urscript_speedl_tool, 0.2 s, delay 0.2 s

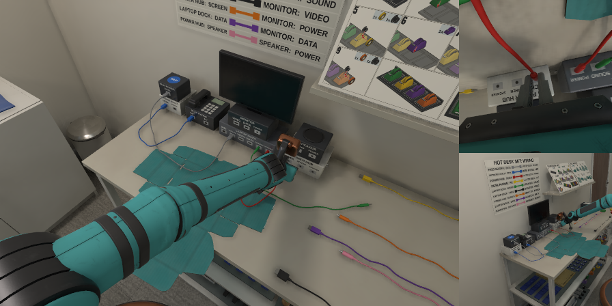R 213 694 591, 42 64 64, -84 1 55, 11. Camera 1555, 2 73 68, 100 -3 0

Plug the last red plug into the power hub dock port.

speedl(in_tool([-0.008, 0.002, 0.011, -0.03, 0.02, 0.00]), a=5)
rq_move(255)
